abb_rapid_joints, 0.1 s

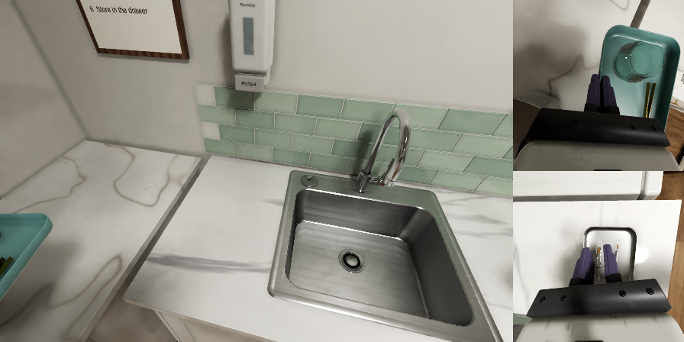R joints 40 91 -55 82 -124 76 96, 360 -794 125, -6 -59 -80, -100 10 0, 19. L joints 4 82 24 124 -101 84 30, 431 464 329, 63 -1 -78, -2 -100 0, 3. Torso joints 388. Base. Camera 244 -5 646, 76 -4 -65, -6 -100 0
T_ROB_R: MoveAbsJ [40.0,91.4,-55.0,82.1,-124.4,76.1,95.9], vmax, fine, tool0;
T_ROB_R: g_MoveTo 18.6;
T_ROB_L: MoveAbsJ [4.1,82.2,23.8,124.3,-101.0,84.1,29.7], vmax, fine, tool0;
T_ROB_L: g_MoveTo 2.5;
Set_torso [387.8];
Set_base [0.0,0.0,0.0];

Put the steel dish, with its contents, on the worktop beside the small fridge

T_ROB_L: MoveAbsJ [4.1,82.1,23.8,124.3,-100.9,84.1,29.8], vmax, fine, tool0;
T_ROB_L: g_MoveTo 0.0;
Set_base [0.0,0.0,-1.1];
